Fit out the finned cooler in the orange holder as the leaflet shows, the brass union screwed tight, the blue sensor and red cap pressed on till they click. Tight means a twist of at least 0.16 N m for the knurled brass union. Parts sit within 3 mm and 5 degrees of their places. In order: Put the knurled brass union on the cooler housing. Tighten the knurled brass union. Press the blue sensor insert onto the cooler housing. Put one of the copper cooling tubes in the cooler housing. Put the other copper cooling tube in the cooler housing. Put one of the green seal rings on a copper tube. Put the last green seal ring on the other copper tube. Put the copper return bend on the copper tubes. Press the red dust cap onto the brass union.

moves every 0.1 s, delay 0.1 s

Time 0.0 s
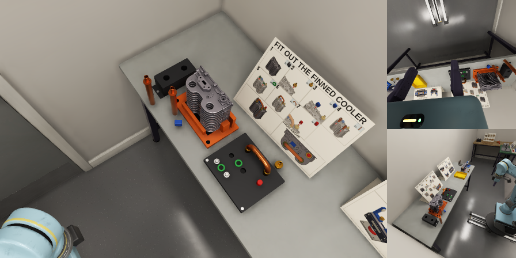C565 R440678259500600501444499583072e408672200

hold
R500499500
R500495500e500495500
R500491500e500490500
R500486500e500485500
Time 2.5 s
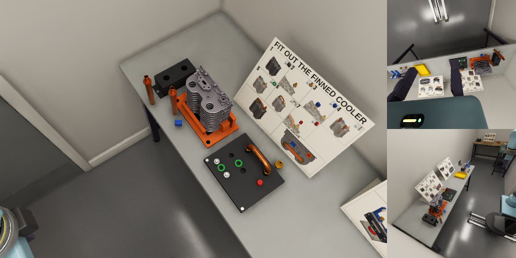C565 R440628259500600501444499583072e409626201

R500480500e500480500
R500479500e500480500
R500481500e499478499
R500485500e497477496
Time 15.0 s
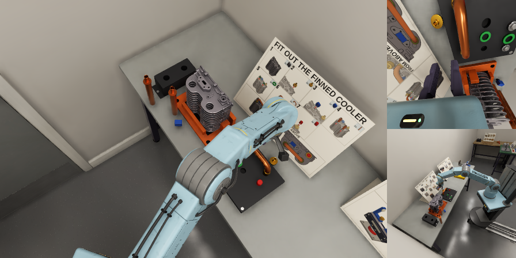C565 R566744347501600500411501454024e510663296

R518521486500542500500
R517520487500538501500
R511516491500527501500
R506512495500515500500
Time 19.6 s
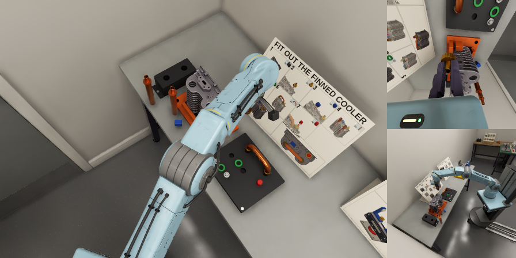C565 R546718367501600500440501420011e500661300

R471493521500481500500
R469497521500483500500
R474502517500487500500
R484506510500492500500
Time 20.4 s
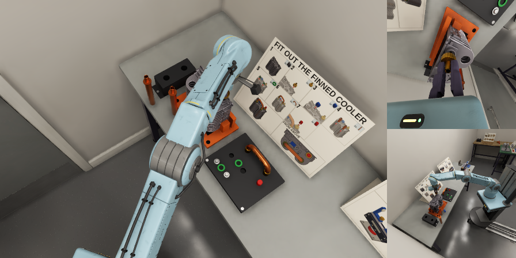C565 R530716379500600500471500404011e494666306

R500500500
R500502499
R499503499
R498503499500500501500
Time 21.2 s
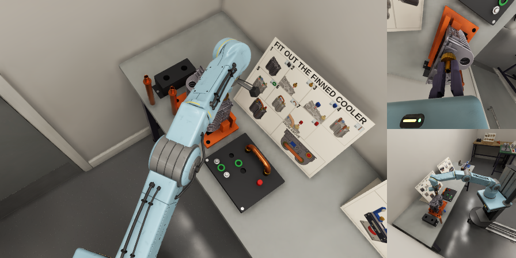C565 R529718378499600500471500404011e494665306

R500502500
R500503500
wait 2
R499502500500511501500
R498502500500524501500
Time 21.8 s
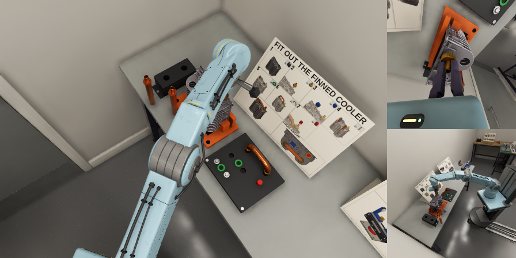C565 R529719378499600500471500404011e494665306

R498502501500537501500
R497502501500547501500
R497502502499551501500
R498502502499553501500
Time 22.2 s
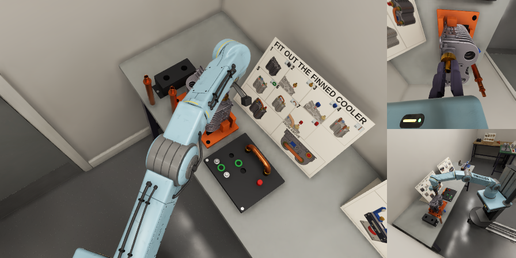C565 R529719379499600501428500431011e492664306

R498502502499553500500e490505506
R498502502499552500500
R499502502500552500500
R499502502500553500500
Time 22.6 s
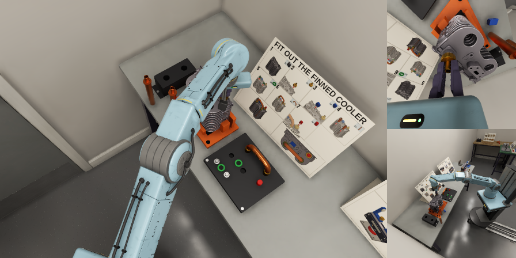C565 R528719380500600502400500502011e489666308

R499502502499553501500
R500502502500552501500
R500502502500552501500
R500502502500552501500
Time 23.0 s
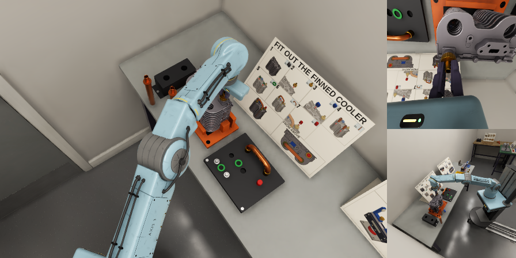C565 R529719381501600502438499579011e487669310

R501502502500552501500
R501502502500552501500
R501502501500552500500
R501502501500552500500
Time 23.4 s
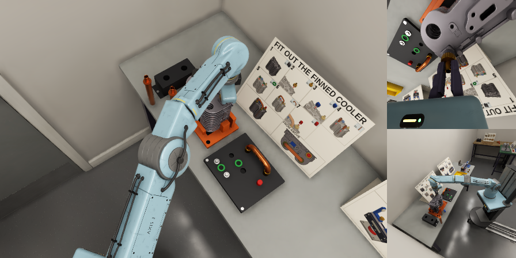C565 R530719381502600500502500600011e487672311

R501502501501552500500
R501502500501552500500
R500502500501553500500
R500502500501553500500
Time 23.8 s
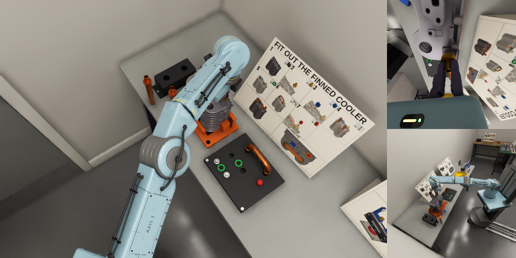C565 R531719380502600499572499570011e487675312

R500502499501553500500
R500502499500551500500e496507503
R500502500500541500500
R499502500500530500500
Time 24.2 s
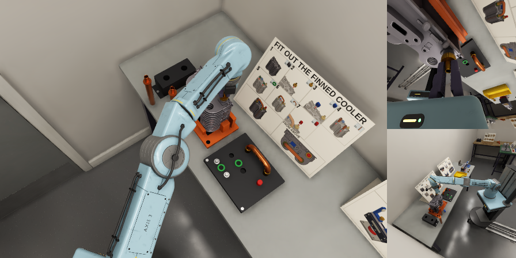C565 R531719380501600498600499499011e487677313

R499502501501516500500
hold
hold
R500500500500500500500
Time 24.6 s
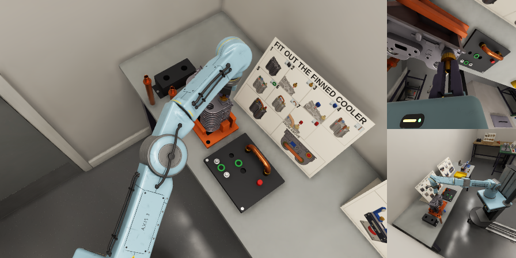C565 R531719379500600498596500471011e486677313

hold
hold
hold
R500500501500500500529
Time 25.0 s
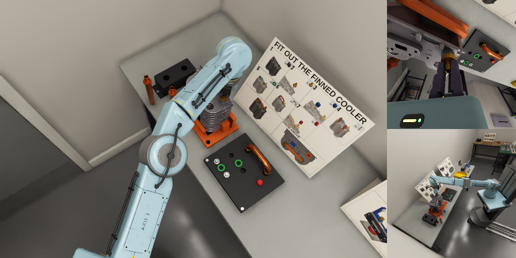C565 R531719379500600498596500471011e485677313

hold
hold
hold
hold
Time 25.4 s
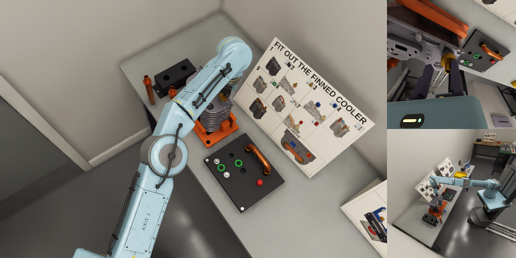C565 R531719379500600498596500471040e486677313

hold
R500501500
R504501499
R509502498500499500500
R510502498500491500500
R506501501501480499500
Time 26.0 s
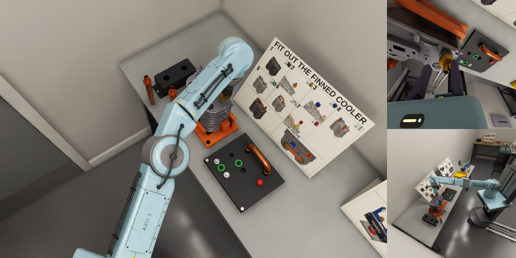C565 R533719379500600498596500471040e488678313

R502501505503466499500
R499500508503454498500
R498500509502449498500
R497501509502447497500
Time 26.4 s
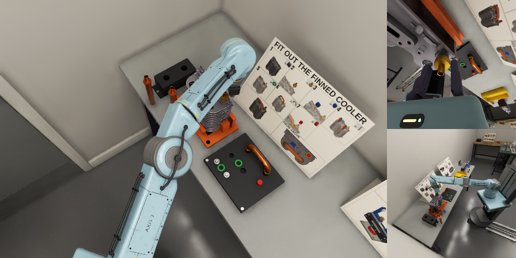C565 R534720381502600502598498519040e489677312

R495501507501447497500
R492501506500447497500
R492502505499447498500
R492502503498447498500
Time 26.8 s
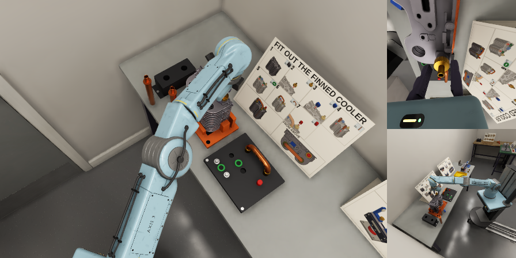C565 R532720384503600506546494589040e488676312

R491502501497447498500
R491502499497449499500
R492502498496449500500
R493502496496450500500
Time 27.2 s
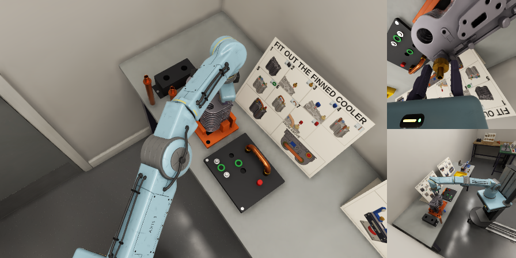C565 R528721385502600504479497598040e488675312

R493503495497449500500
R493502493498448501500e491487498
R495502492499448501500
R497502492500447500500
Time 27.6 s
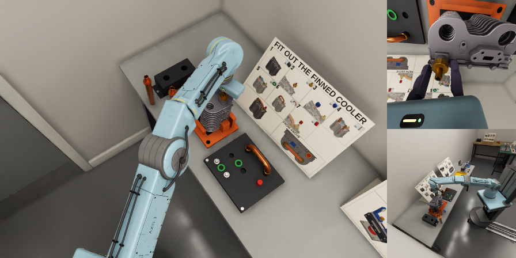C565 R525722382500600499411500547040e486670311

R498501491501447500500
R500500491501448500500
R503500492500447500500
R505499492500447500500
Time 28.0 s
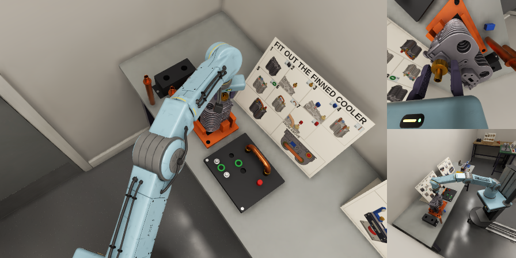C565 R525723379500600500402500479040e485663308

R505500493500447500500
R506499494500447500500
R508500496500448500500
R509500497501449500500
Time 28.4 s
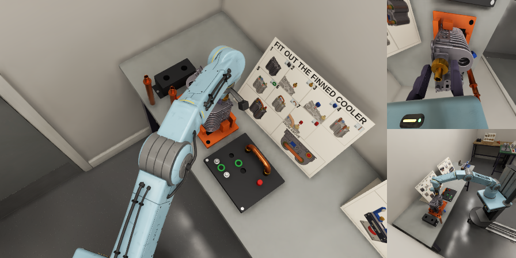C565 R527723376500600499448499415040e490660305

R508499499501455500500
R506499501500465500500
R504501502500477500500
hold
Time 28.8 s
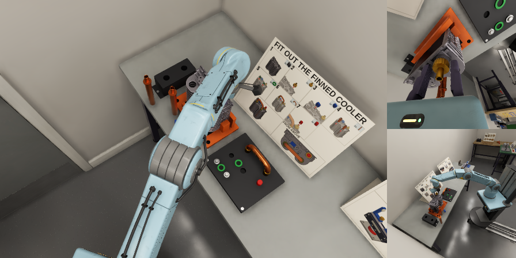C565 R530722375500600500512500401040e495660303

R500500500500498500500
hold
hold
R500500501500501500493
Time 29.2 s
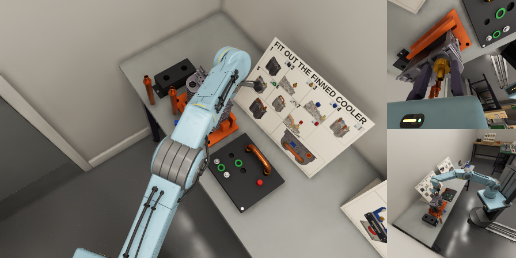C565 R531723375500600500521500402040e495661303

R499500503500500500460
hold
hold
hold
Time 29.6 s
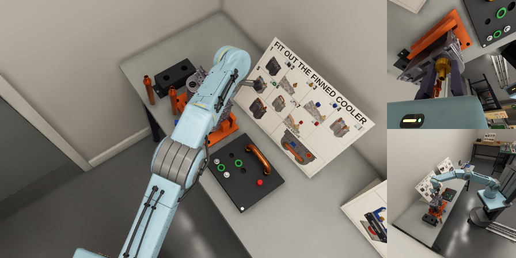C565 R530723376500600500521500402029e495662303

R499500500500502500500
R498500500500511501500
R497500500500523501500e492500504
R495501501500536500500
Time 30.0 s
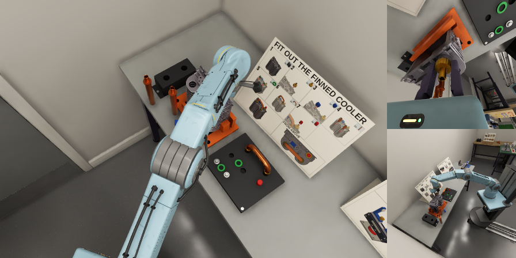C565 R530723376500600500509500400029e495662303

R494501502500546500500
R494501503500551500500
R494501504499552500500
R495501504499551500500
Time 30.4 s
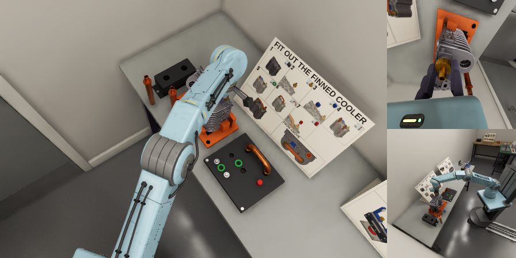C565 R528723377500600500443500418029e490661305

R496501505500552500500
R497501505500552500500
R498501506499552500500
R499501506499552500500
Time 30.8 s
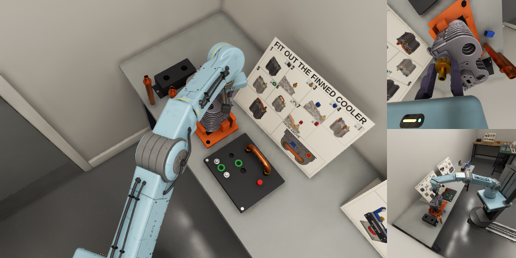C565 R526723379500600500402500482029e487664308

R500501506500552500500
R501501506500552500500
R502501506500552500500
R504501505500553500500
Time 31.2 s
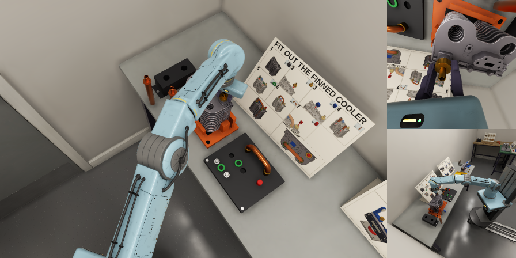C565 R527723382500600500417500556029e486670311

R504501504500552500500
R505501503501552500500
R505501502502552500500
R505501501502552500500
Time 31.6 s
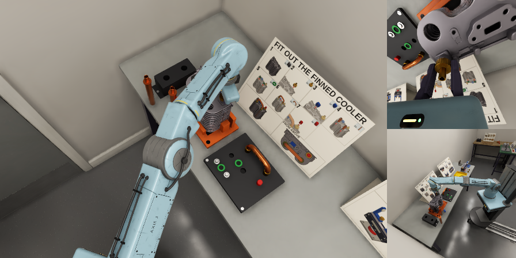C565 R529723383501600500481500598029e489676312

R505501500502553501500
R505501499501552501500
R505501498501552501500
R504501497501553501500
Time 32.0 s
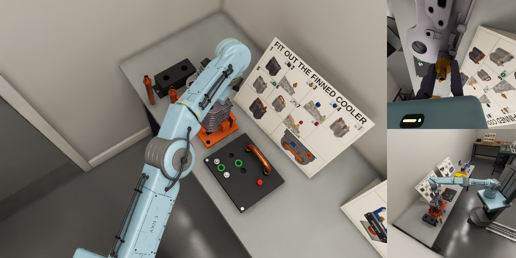C565 R532723382501600501556499583029e490678312

R503501497500551501500
R501501497500541501500e496503503
R500501498500529501500
R499501499500516501500
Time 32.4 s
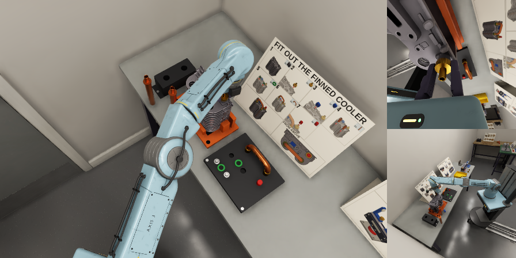C565 R533723381501600500596499530029e489678313

hold
hold
R501501501500500501511
R503501502500498500500
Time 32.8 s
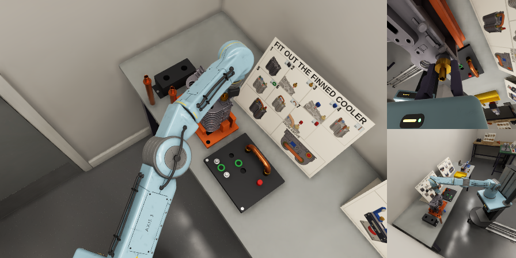C565 R533723380500600500598500521029e488678313

R503501503501489500500
R502499504502477499500
R499499505503464498500
R496499506502453498500
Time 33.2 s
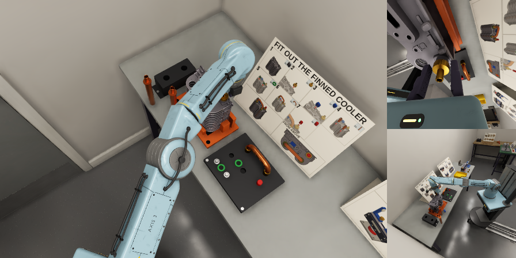C565 R534723382501600502590498543040e490680312

R493499506501449498500
R494500506500449497500
R492500504499448497500
R491500502498448498500
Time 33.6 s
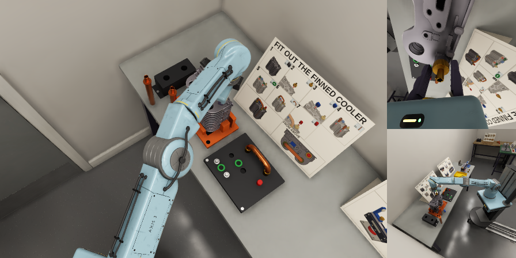C565 R531723384502600505535495594040e489677312

R491500500497449499500
R491501498497448500500
R492501496497448500500
R493500495497448500500
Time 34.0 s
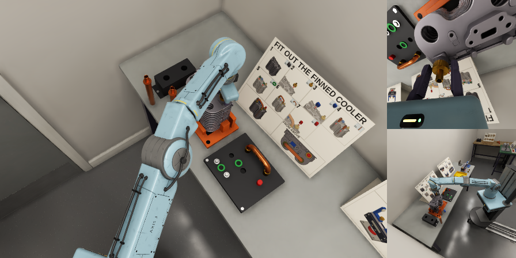C565 R527723384500600501450499586040e488675312

R493500494498448500500
R495500493499449500500e491482497
R496499492500448500500e492480495
R498500492500448500500e497481493
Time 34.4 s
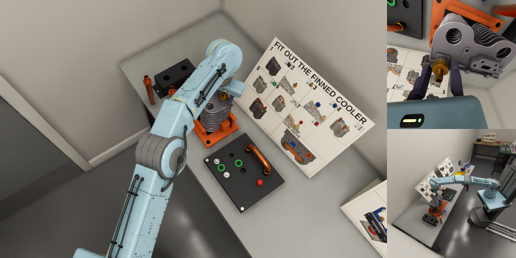C565 R525723381500600500406500535040e486670311

R500500491500448500500e501483492
R501499491500448500500e503484492
R503499492500449500500e506487492
R505500493500448501500e509491492
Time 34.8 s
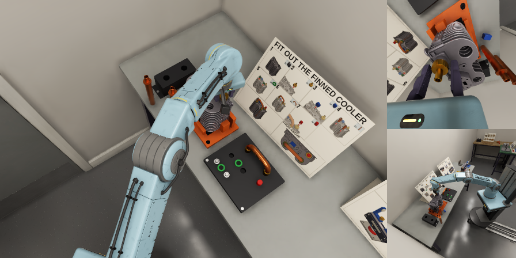C565 R525723378500600500409500458040e486663308

R506500494500448501500
R507500495500448500500
R508500496501449500500
R508500498501450500500
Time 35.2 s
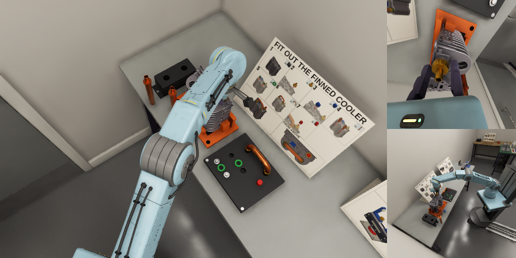C565 R528723375500600499465499406040e490660305

R507499500500459500500
R505500502500470500500
R503500501500485500500
hold
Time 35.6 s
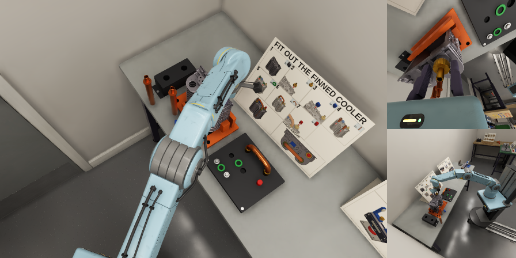C565 R531723375500600500519500402040e495661303

R500500500
hold
R500500500500500500494
R499500502
R499500504500500500461
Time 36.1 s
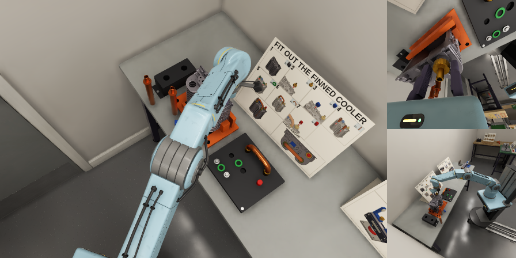C565 R530723375500600500520500402034e495661303

hold
hold
hold
R500501500500502500500
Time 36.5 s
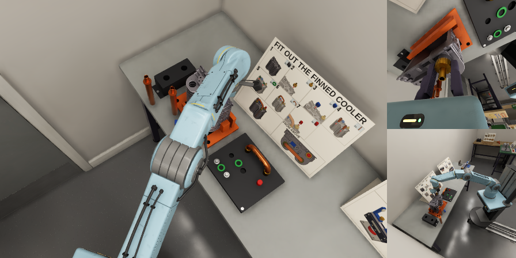C565 R530723376500600500520500402029e495662304

R499501500500511500500
R497501500500522500500
R495501501500536500500
R494501501500547500500
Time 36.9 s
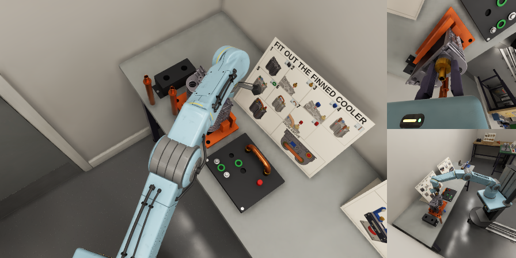C565 R529723376500600500496500400029e494662304

R494501502500551500500
R494501503500552500500
R495501504500551500500
R496501505500551500500e489508508
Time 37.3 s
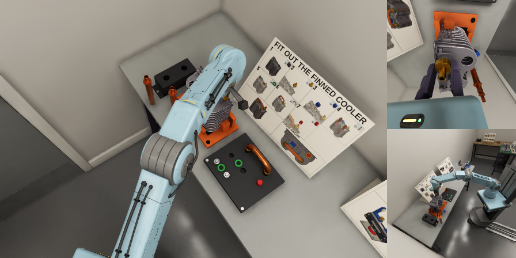C565 R527723377500600500428500430029e490662306

R497501505500552500500e490510509
R498501506500553500500
R499501506500553500500
R500501506499552500500
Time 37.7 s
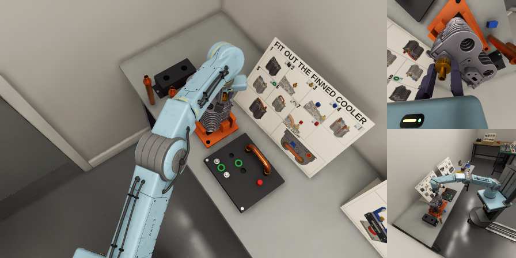C565 R526723380500600500401500511029e486667309

R502501505499552500500
R503501505500551500500
R503501505500552500500
R504501504500553500500
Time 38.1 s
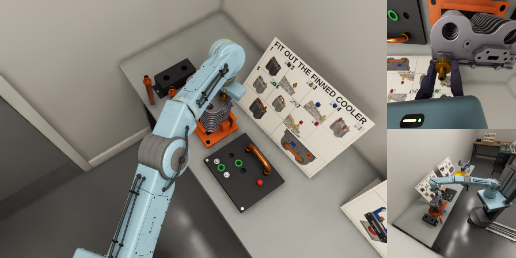C565 R528723382500600500437500578029e488674312

R505501503501552500500
R505501502501552500500
R505501501501552500500
R505501500502552500500
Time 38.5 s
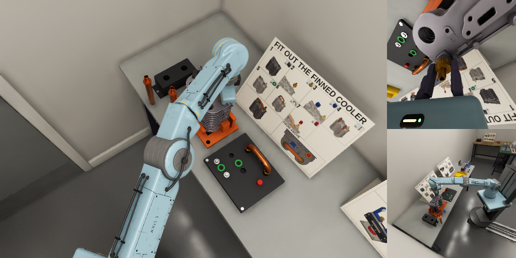C565 R530723383501600500501500600029e489677312

R505501499502553500500
R504501498501552501500
R503501498500552501500
R502501497500550501500
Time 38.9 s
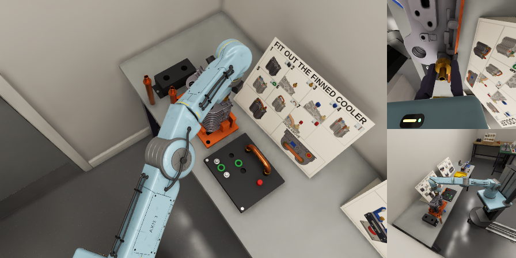C565 R532723382501600500572499570029e490678312

R501501497500541501500
R500501498500530501500
R500501500500515501500
R499501501500505501500
